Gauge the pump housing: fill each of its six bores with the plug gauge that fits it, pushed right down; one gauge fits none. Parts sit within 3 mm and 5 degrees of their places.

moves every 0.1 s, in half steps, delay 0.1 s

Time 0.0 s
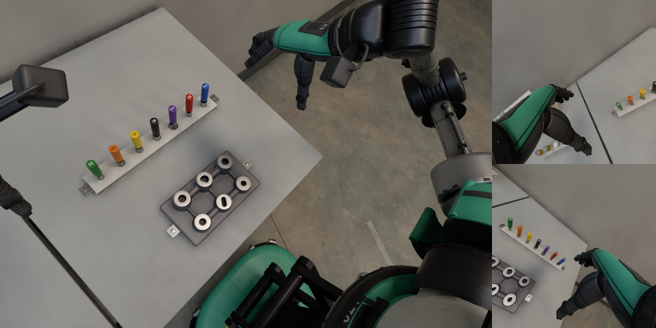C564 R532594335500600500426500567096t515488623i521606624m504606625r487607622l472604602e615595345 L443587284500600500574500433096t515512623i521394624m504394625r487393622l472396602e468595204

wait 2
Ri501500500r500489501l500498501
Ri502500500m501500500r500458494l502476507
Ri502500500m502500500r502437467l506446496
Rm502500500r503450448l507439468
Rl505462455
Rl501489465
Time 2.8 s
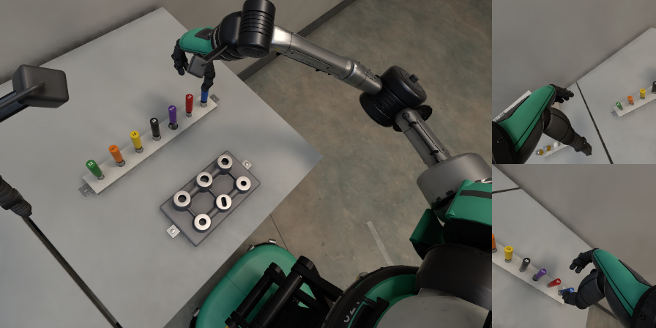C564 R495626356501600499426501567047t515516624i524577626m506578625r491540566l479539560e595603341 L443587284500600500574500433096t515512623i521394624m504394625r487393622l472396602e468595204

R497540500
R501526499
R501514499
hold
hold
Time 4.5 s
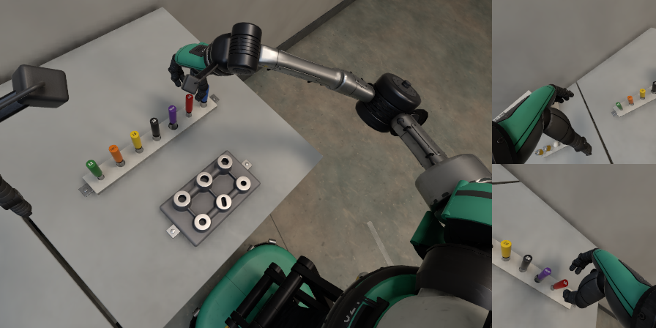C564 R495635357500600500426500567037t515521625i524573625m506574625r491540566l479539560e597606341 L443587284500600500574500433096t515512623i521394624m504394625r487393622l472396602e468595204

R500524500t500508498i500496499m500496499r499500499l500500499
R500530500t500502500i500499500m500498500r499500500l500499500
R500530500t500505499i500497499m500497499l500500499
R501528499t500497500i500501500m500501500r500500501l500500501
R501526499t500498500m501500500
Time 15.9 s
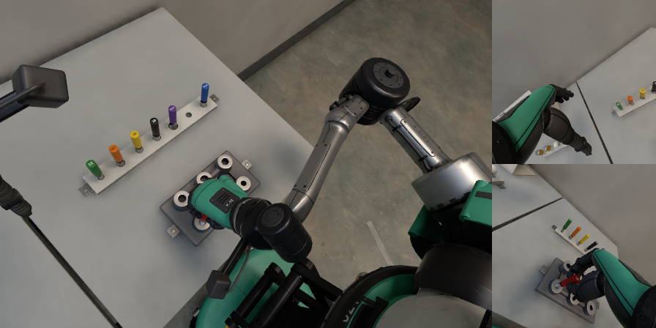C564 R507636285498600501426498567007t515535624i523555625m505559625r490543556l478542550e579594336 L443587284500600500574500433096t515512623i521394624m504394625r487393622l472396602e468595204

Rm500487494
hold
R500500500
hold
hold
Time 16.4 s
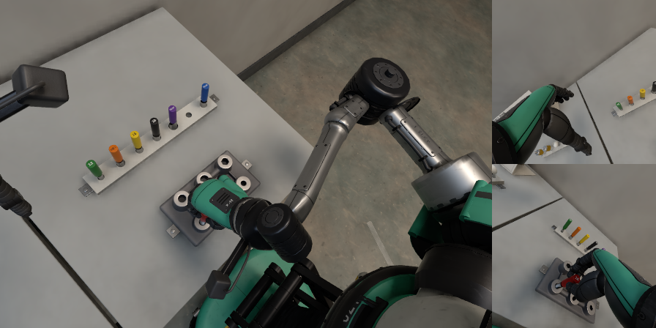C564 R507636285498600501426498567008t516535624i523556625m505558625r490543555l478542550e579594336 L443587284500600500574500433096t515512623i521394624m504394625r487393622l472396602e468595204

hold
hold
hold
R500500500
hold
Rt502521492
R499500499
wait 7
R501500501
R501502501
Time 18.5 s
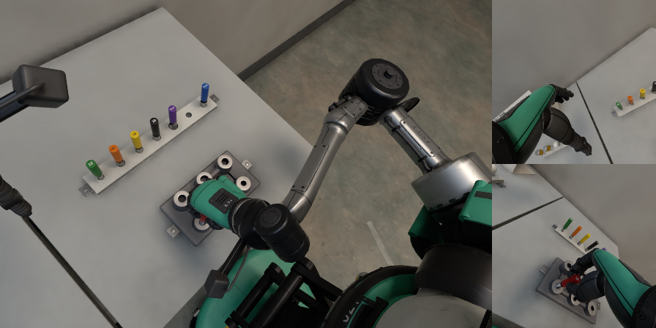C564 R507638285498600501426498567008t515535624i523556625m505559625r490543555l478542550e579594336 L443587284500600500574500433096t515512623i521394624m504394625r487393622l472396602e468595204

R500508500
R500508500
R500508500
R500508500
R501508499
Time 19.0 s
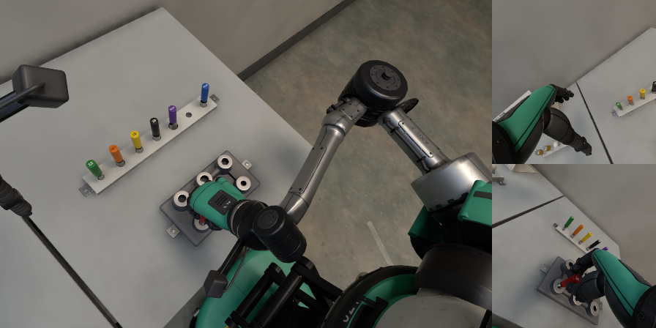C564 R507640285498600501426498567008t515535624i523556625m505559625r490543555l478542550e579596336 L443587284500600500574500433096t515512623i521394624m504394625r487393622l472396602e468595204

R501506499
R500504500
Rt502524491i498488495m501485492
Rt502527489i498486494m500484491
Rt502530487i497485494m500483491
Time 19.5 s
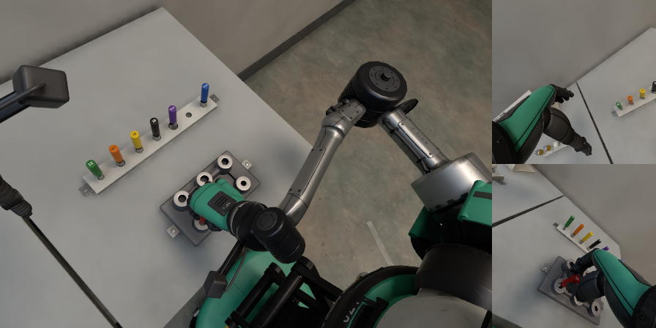C564 R507641285498600501426497567008t515534624i523555625m506559625r490543555l478542550e579596336 L443587284500600500574500433096t515512623i521394624m504394625r487393622l472396602e468595204

Ri497486494
Rt503530487
Rm497485493
hold
R501506499t507530486m496482491
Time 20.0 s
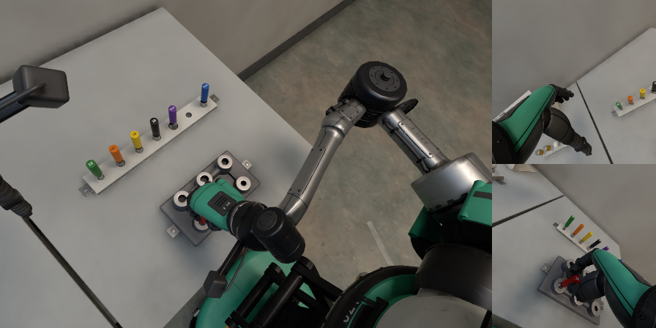C564 R507641285498600501426498567007t512535624i524554624m507560626r490543555l478542550e579596336 L443587284500600500574500433096t515512623i521394624m504394625r487393622l472396602e468595204

hold
R501508501m500480490
R501510501t507528487m502479488
Rt506527488m504478488
hold
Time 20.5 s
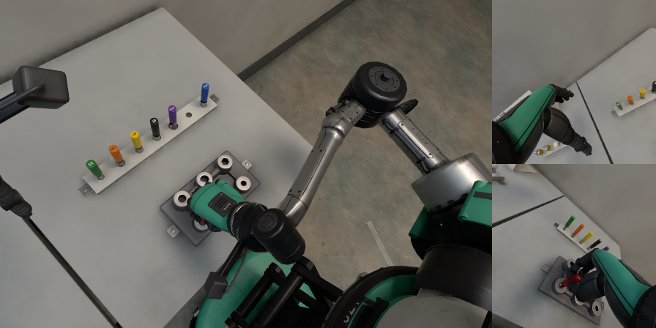C564 R507641285498600502426497567004t514537623i524554624m502559625r490543555l478542550e579596336 L444587284500600500574500433096t515512623i521394624m504394625r487393622l472396602e468595204

R501508501500500497500i496487494m502481490
hold
hold
Rt503515495i500495498m496488495
Rt501501500i502502501m495499500
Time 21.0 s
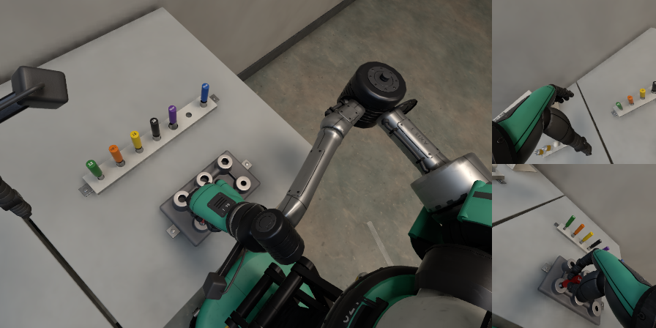C564 R507641285498600502426497567006t513536623i521552623m511561626r490543555l478542550e578596336 L443587284500600500574500433096t515512623i521394624m504394625r487393622l472396602e468595204

Rt501500500i502503501m496500500
Rt501499499i501505501m498500499
Rt500499499i501504500m499501499
Rt500498499i500504500m500502499
Rt500492500i501512500m500508499r500499504l500499503
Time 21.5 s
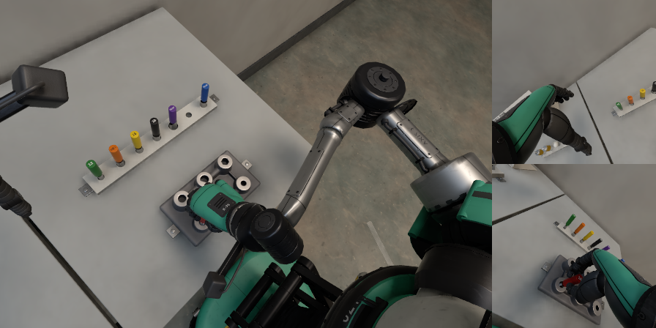C564 R507642285499600502426498567012t514533623i524557624m505564626r490543555l478542550e579596336 L443587284500600500574500433096t515512623i521394624m504394625r487393622l472396602e468595204

Rt500486501i501517501m501511500
Rt500489501i500514501m501508500r500498507l501498506
Ri499506501m501503500r500499503l501499503
Rr500500502l501498503
Rr500500502l501499503
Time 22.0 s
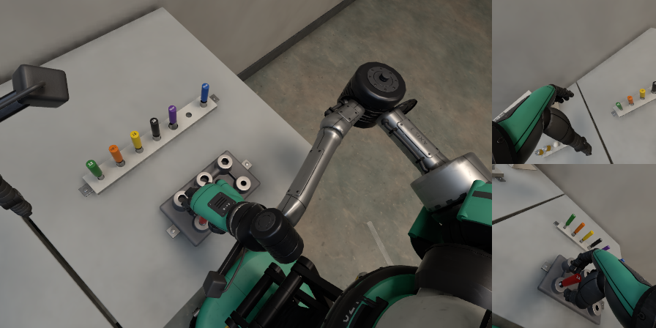C564 R507642285499600502426498567038t514520624i524573626m507573625r490541562l478539556e579596336 L443587284500600500574500433096t515512623i521394624m504394625r487393622l472396602e468595204

R500496500
R500490500r500500502
R500484500r500500502l500500501
R501478499
R501472499
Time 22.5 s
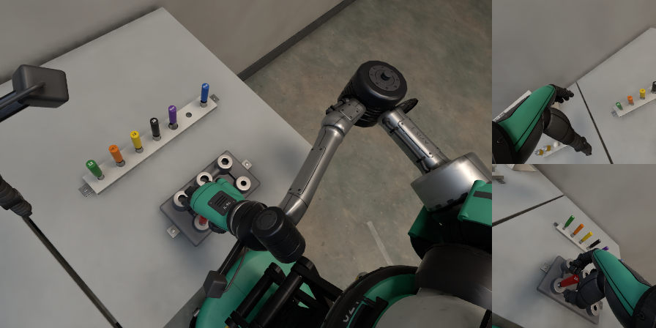C564 R507639285499600502426498567038t514520624i524573626m507573625r490541565l479539559e578595336 L443587284500600500574500433096t515512623i521394624m504394625r487393622l472396602e468595204

R500466500
R500464500
R500462500
R497468500
hold
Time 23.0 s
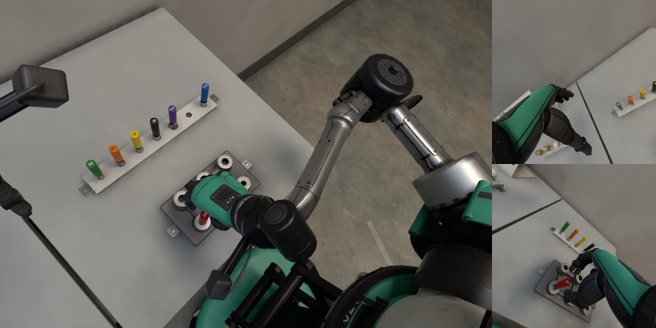C564 R507630285499600502426498567038t514520624i524573626m507573625r490541566l479539559e578591336 L443587284500600500574500433096t515512623i521394624m504394625r487393622l472396602e468595204

hold
hold
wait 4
R500500506500504500500
R497500514500506500500
R494498525500510500500
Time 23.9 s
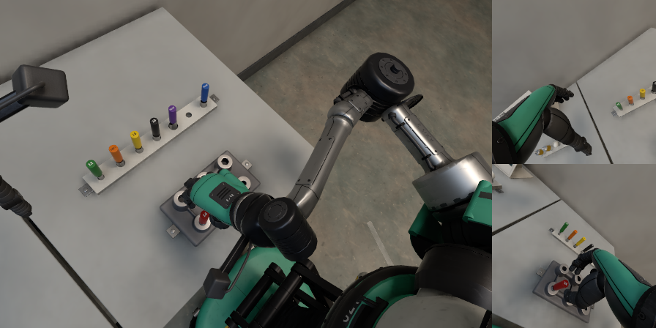C564 R506630286499600502427498569038t514520624i524573626m507573625r490541566l479539559e578591336 L443587284500600500574500433096t515512623i521394624m504394625r487393622l472396602e468595204

R491498534500514500500e508490503
R486496545500520500500e508478503
R480494554500524500500e506480503
R479496561500528500500
R479496566500530500500
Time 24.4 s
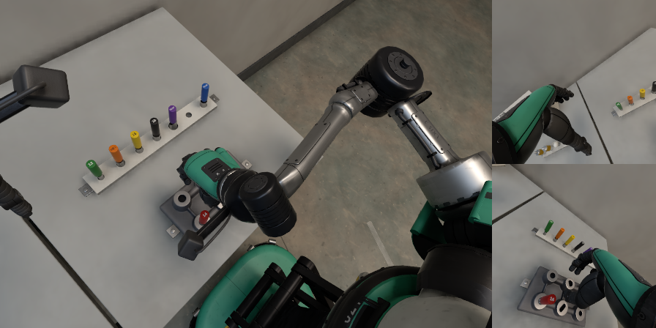C564 R503629297499600501440499580038t514520624i524573626m507573625r490541566l479539559e580587336 L443587284500600500574500433096t515512623i521394624m504394625r487393622l472396602e468595204

R479496569500530500500
R480496571500532500500
R479496569500532500500
R477496568500530500500
R474496568500530500500
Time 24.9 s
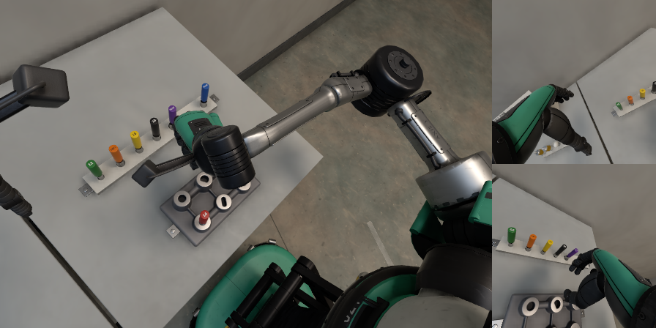C564 R496628318500600500468500595038t514520624i524573626m507573625r490541566l479539559e578587336 L443587284500600500574500433096t515512623i521394624m504394625r487393622l472396602e468595204

R476496569501530501500
R477496568501530501500
R477496568499532501500
R477496568499532501500
R479498566501530501500
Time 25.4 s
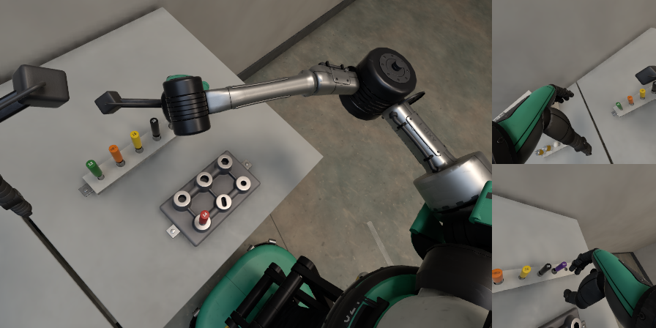C564 R489628337500600499497501600038t514520624i524573626m507573625r490541566l479539559e573586332 L443587284500600500574500433096t515512623i521394624m504394625r487393622l472396602e468595204

R481510558501526501500
R484524547501520501500
R490534527501512501500
R497536508
R501528501
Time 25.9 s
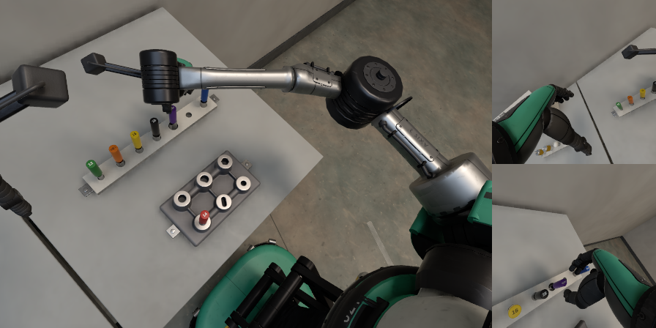C564 R485634347500600499512501599038t514520624i524573626m507573625r490541566l479539559e568588329 L443587284500600500574500433096t515512623i521394624m504394625r487393622l472396602e468595204

R503516500
R501508499
hold
hold
hold
hold
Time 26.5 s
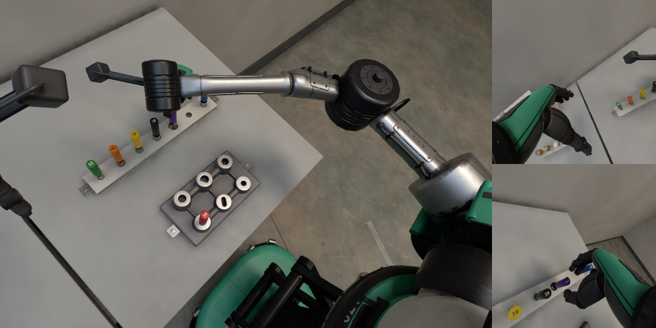C564 R486637347499600500512500599038t514520624i524573626m507573625r490541566l479539559e568589329 L443587284500600500574500433096t515512623i521394624m504394625r487393622l472396602e468595204

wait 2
R500504500i500499500
R500510500t501506499i500496499m500497499
R500518500t501502501i500498500m500498500
R501524499t501504500i500497500m500498500
R501526499t501511498i499494499m500494499r500500498l500501498
R500524500t500500501i500501500m500499500r500499501l500501500
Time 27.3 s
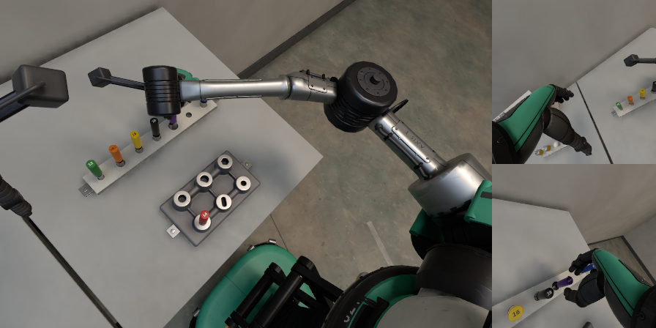C564 R486641347499600500512500599031t515524624i524569625m507571625r490541565l479539559e568592329 L443587284500600500574500433096t515512623i521394624m504394625r487393622l472396602e468595204

R500520500t500497500l500500501
R500516500t499494501i501504501
R500510500
R501506501
hold
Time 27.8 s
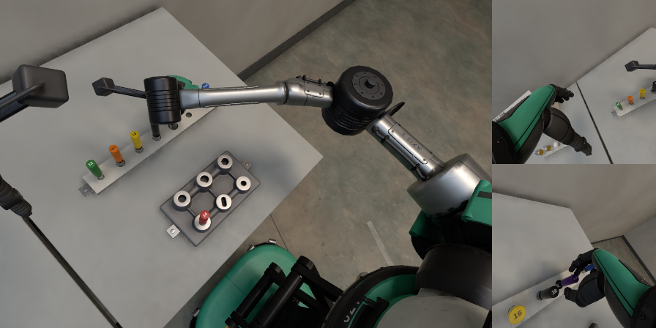C564 R485646347499600500512500599032t515523624i524571626m507570625r490540566l478539560e568593329 L443587284500600500574500433096t515512623i521394624m504394625r487393622l472396602e468595204

hold
R501500499
hold
Rt500503500i500496499m500498500
Rt500505500i500494499m500495500
Rt500505500i500494500
Rt500505500m500495500
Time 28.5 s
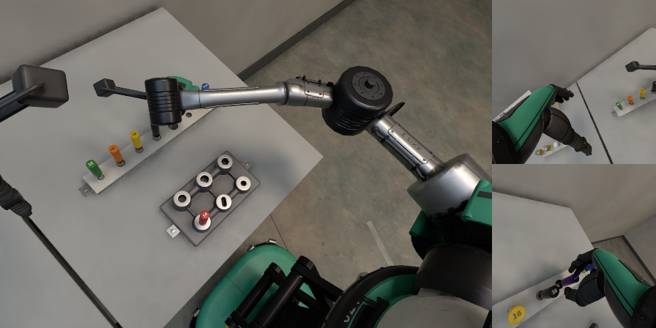C564 R486646347499600500512500599025t515526624i524566625m507567625r490540566l478539560e568593329 L443587284500600500574500433096t515512623i521394624m504394625r487393622l472396602e468595204

Rt500504500i500496500m500495500
Rt500504500i500495500m500495500
Rt500504500i500495500m500495500
Rt500504500i500495500m500495500
Rt500499500i500494500m499500500
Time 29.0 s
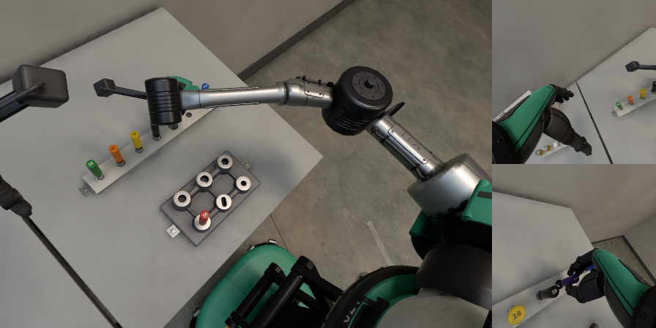C564 R486646347499600500512500599013t515532625i524560626m507560625r490540566l478539560e568593329 L443587284500600500574500433096t515512623i521394624m504394625r487393622l472396602e468595204

Rt500506498i499497499m500498499
Rt502519494i498493497m499492496r500501498l501501498
Rt503525491i497491496m499489495r500500497
Ri498490496r500500497l501501497
Ri498488496m500489495r500500497
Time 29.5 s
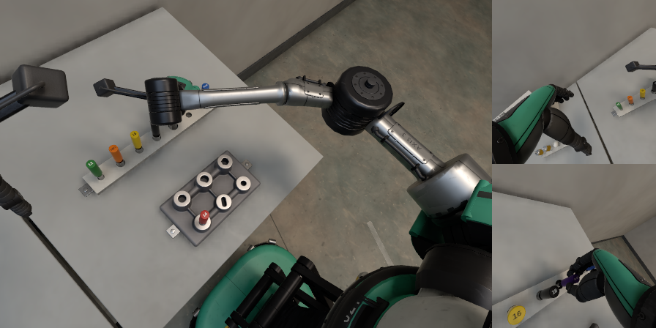C564 R486646347499600500512500599009t515535624i524558625m505559625r490540564l479540558e568593329 L443587284500600500574500433096t515512623i521394624m504394625r487393622l472396602e468595204

Ri498488495m500489495r500500497l500500498
Rr500500497l500500498
Rt502523491i497487495m500488495r500500497l500500498
Rr500500497l500501498
Rt503524490m500488494r500501497l500501498
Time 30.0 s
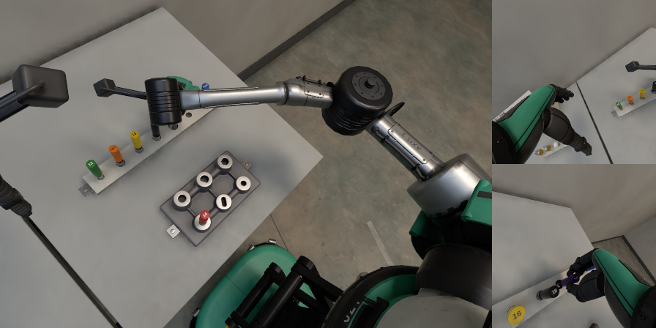C564 R486646347499600500512500599008t515535624i524558625m506558625r490540560l479540554e568593329 L443587284500600500574500433096t515512623i521394624m504394625r487393622l472396602e468595204

Rt503525490l500501498
Rm499487493r500501498l500501498
Rt503526489i497486494r500501498
R500494500m499486493
R500488500t503527488m500486493r500502499
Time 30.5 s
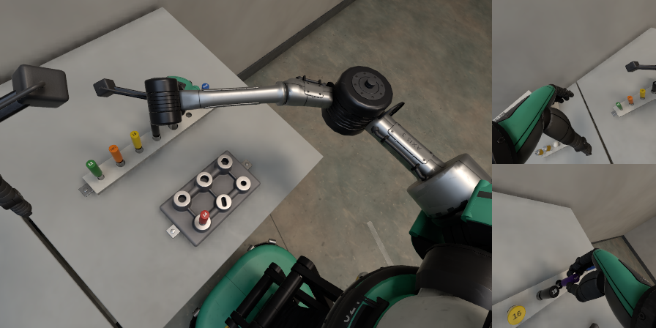C564 R486646347499600500512500599008t515535624i525557625m505558625r490541556l478542551e568593329 L443587284500600500574500433096t515512623i521394624m504394625r487393622l472396602e468595204

R501480499i496485494
R501472499t503528487
R500462500i495485493
R500454500t504528487i495484493m499485492
R501446496500498500500
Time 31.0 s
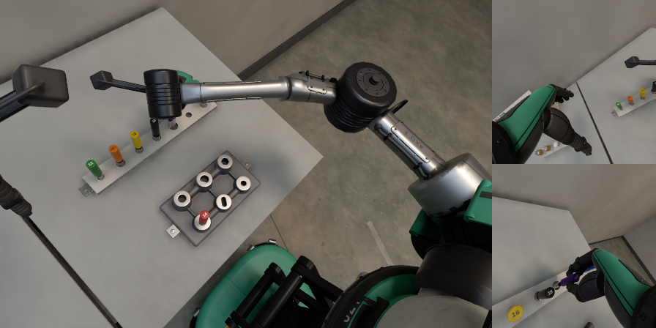C564 R486640347499600500512500599007t515536624i525558625m506558625r490543556l478542551e568591329 L443587284500600500574500433096t515512623i521394624m504394625r487393622l472396602e468595204

R507442490500494500500
R518450476500486500500e518486516
R528462461501478499500
R531478449500474500500
R534488444500470500500
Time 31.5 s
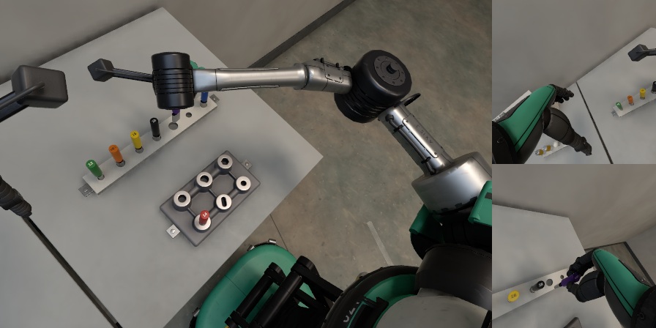C564 R490627341499600501499499600007t515536623i525558625m504557625r490543556l478542551e575586334 L443587284500600500574499433096t515512623i521394624m504394625r487393622l472396602e468595204

R536496442499470499500
R536498442499470499500
R537498441499468499500t503528487i496482492
R538498442499468499500
R538500442500470500500
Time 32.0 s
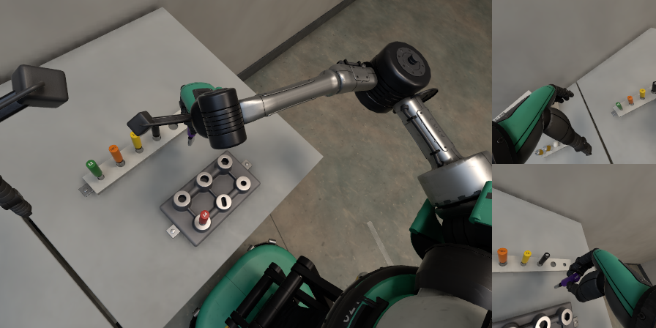C564 R500626325499600500471500596006t515536623i526558625m504557624r490543556l478542551e585586339 L443587284500600500574500433096t515512623i521394624m504394625r487393622l472396602e468595204

R537500441500470500500
R537500441499470499500
R536500442500470497500
R536500442501470499500
R536500442500470500500t504527488i494481492
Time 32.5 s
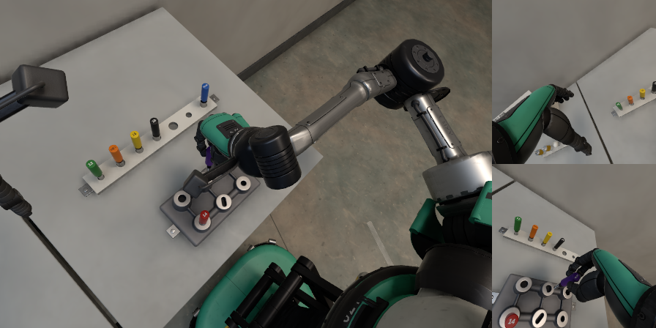C564 R509626311500600501448499585005t514537623i526558625m504556624r490543556l478542551e590586341 L443587284500600500574500433096t515512623i521394624m504394625r487393622l472396602e468595204

R536504445499470499500
R534508449499472499500
R524520465500480500500
R513532479500490500500
R506534492499496499500t506526488i492481491
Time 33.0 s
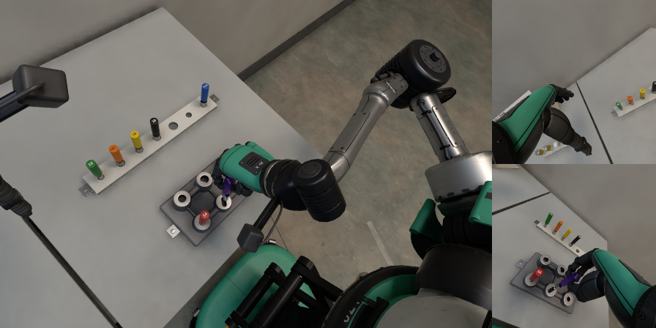C564 R518629297499600502428498569004t513537623i528556625m504556624r490543556l478542551e595588342 L443587284500600500574500433096t515512623i521394624m504394625r487393622l472396602e468595204

R501528499t506527488i493486494m501488494
R501520501
R500512500
R500506500t504525488i494482492
hold
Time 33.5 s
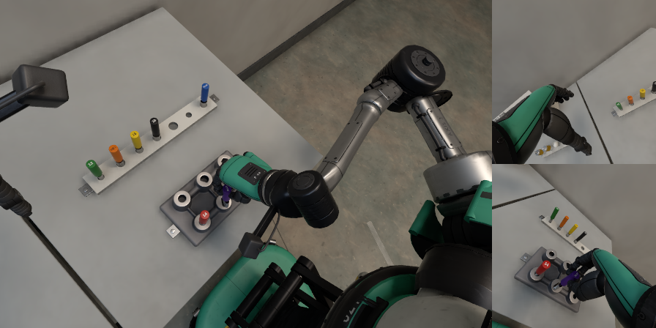C564 R519635297500600501427499568004t515540623i526561626m504555624r490543556l478542551e595590343 L443587284500600500574500433096t515512623i521394624m504394625r487393622l472396602e468595204

hold
hold
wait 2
Rt501524488i494480492
hold
hold
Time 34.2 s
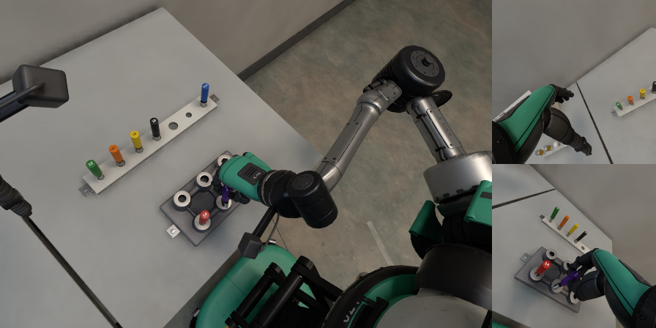C564 R519635297500600501427499568004t515540623i525562626m504555624r490543556l478542551e595590343 L443587284500600500574500433096t515512623i521394624m504394625r487393622l472396602e468595204

R503498500501504504500t500520491i496483493m502491495
R506498500504508510500t499517493i496484494m502493496
R506498500506508511500t498514494i496485495m502493497
R506500500506508509500t497513495i496486495m501494497
R506500497506510509500t497512495m501495497
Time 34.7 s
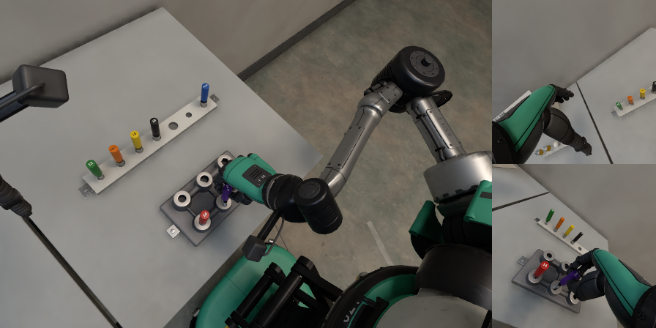C564 R519635297493600504431492572005t516539623i526563627m505555624r490543556l478542551e595590343 L443587284500600500574500433096t515512623i521394624m504394625r487393622l472396602e468595204

R506500497506510509500t496511495
Rt499511496i496487496m500498499
hold
Rt503510497i496485495m500501501
hold
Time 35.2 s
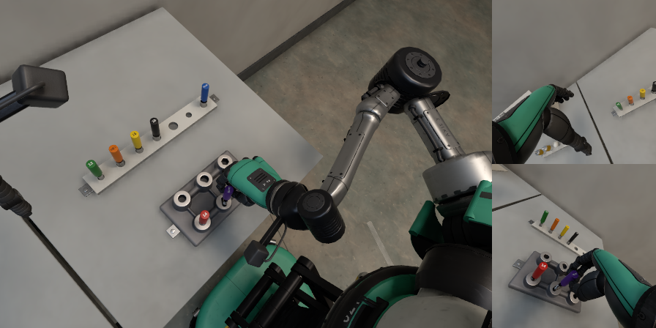C564 R520635297489599507435488575003t511540622i526563626m505552623r490543556l478542551e594591342 L443587284500600500574500433096t515512623i521394624m504394625r487393622l472396602e468595204

hold
Ri497486495
hold
hold
hold
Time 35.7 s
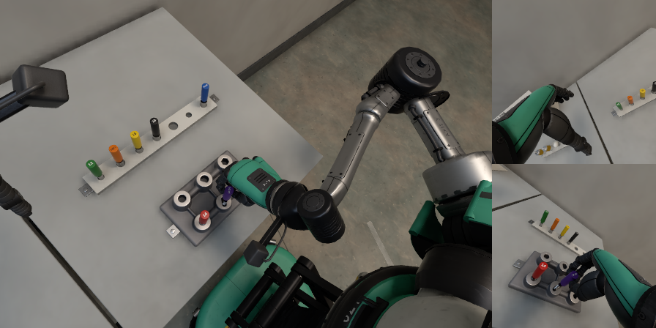C564 R520635297489599507435488575003t511539622i527562626m505553623r490543556l478542551e594591342 L443587284500600500574500433096t515512623i521394624m504394625r487393622l472396602e468595204

R501500501499490501500t505510496
R501500501499482501500
R503502503497478503500
R501500504496478501500
R501500504496478501500
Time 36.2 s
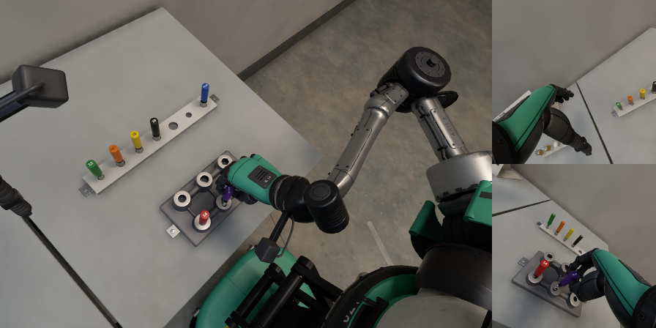C564 R520636297488599503425488565003t511539622i527562626m505553623r490543556l478542551e602591344 L443587284500600500574500433096t515512623i521394624m504394625r487393622l472396602e468595204

R501500501497478503500
R501500501497478503500
R503500503496480501500t506510497m500501501
R501498501496488501500
R501498501499496501500
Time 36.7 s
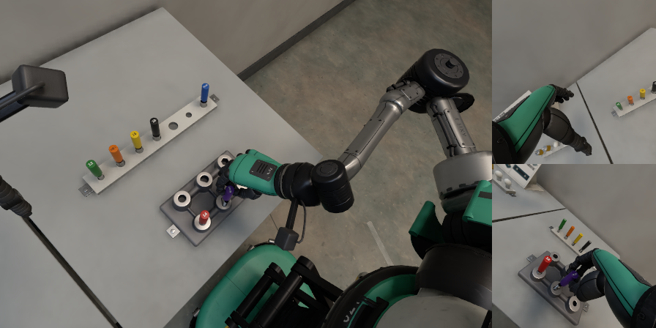C564 R520636298486599498415489551003t512539622i527562626m505552623r490543556l478542551e611591345 L443587284500600500574500433096t515512623i521394624m504394625r487393622l472396602e468595204

hold
hold
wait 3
Rt507511496
hold
hold
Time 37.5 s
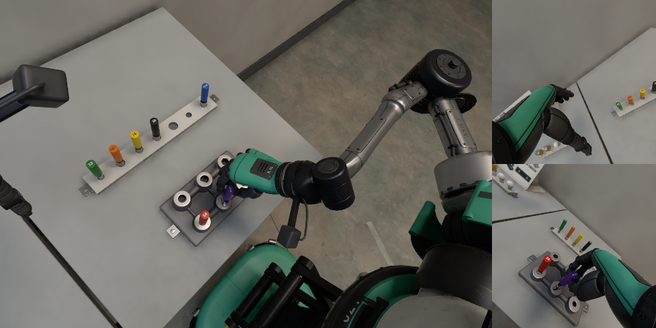C564 R520636298486599498414489551003t512539623i527562626m505552623r490543556l478542551e612591345 L443587284500600500574500433096t515512623i521394624m504394625r487393622l472396602e468595204

hold
R500502500
hold
hold
hold
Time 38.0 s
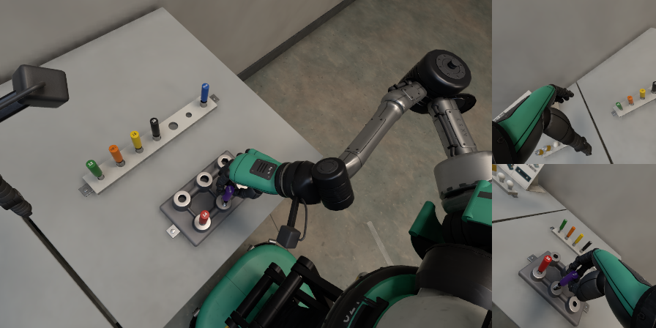C564 R520636298486599498414489551003t513539623i527562626m505552623r490543556l478542551e611592345 L443587284500600500574500433096t515512623i521394624m504394625r487393622l472396602e468595204

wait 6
R501500501500498500500
R501500501500496500500
R501500501t508511496
R500500500500496500500
R500500500
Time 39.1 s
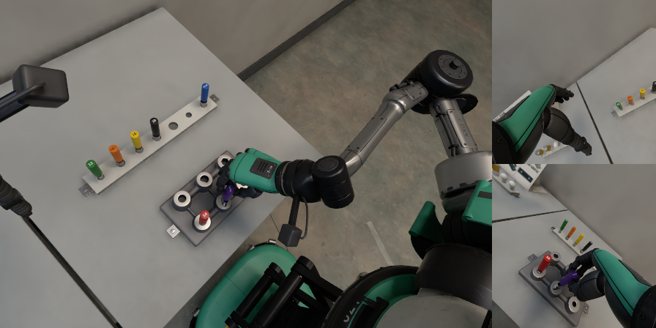C564 R520636298486599498413489549004t514539623i527562626m505553623r490543556l478542551e613592345 L443587284500600500574500433096t515512623i521394624m504394625r487393622l472396602e468595204

R501500501500498500500
hold
R500500500
hold
hold
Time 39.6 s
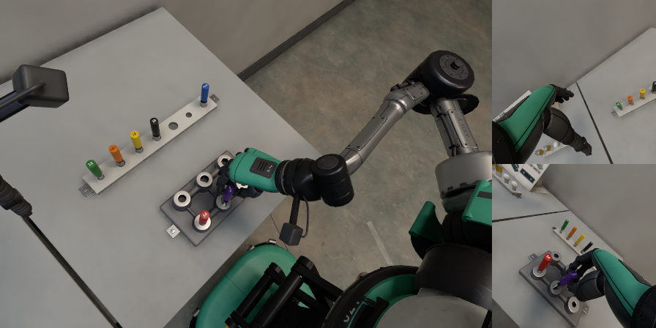C564 R520637298486599498413489547004t514538623i527562626m505553624r490543556l478542551e613592345 L443587284500600500574500433096t515512623i521394624m504394625r487393622l472396602e468595204

hold
R500500500500494500500
R500502500500490500500
R501502501500488500500
R500502500500488500500
R500502500
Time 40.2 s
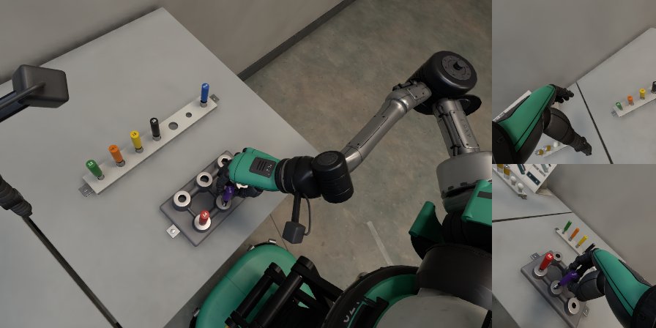C564 R520637298486599497410489542004t514538623i527562626m505553624r490543556l478542551e615592345 L443587284500600500574500433096t515512623i521394624m504394625r487393622l472396602e468595204

R500504500t505512496
R500506500
R500506500
hold
hold
